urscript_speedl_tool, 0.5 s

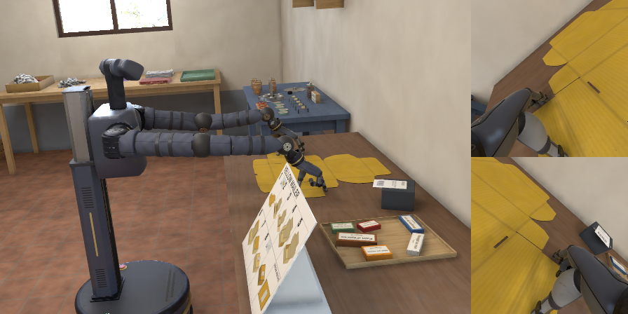R 252 725 1764, -2 100 0, 100 2 6, 72, tips 15 -12 123, 15 106 124, 6 44 75, -10 40 66, -21 39 59. L 223 722 2252, 0 100 -2, -100 0 -5, 96, tips 15 12 123, 21 -106 124, 4 -107 126, -13 -107 122, -28 -104 102. Base. Camera 1517, -2 31 95, 100 6 0

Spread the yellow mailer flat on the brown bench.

speedl(in_tool([-0.001, -0.037, 0.001, 0.00, 0.00, 0.00]), a=5) # right
rq_move(63) # right
set_thumb([0.000, 0.000, 0.000]) # right
set_index([0.000, 0.000, 0.000]) # right
set_middle([0.000, 0.000, 0.000]) # right
set_ring([0.000, 0.000, 0.000]) # right
set_little([0.000, 0.000, 0.000]) # right
speedl(in_tool([-0.001, 0.038, -0.002, 0.00, 0.00, 0.00]), a=5) # left
rq_move(0) # left
set_thumb([0.000, 0.000, 0.000]) # left
set_index([0.000, 0.000, 0.000]) # left
set_middle([0.000, 0.000, 0.000]) # left
set_ring([0.000, 0.000, 0.000]) # left
set_little([0.000, 0.000, 0.000]) # left
set_base([0.000, 0.000, 0.000])
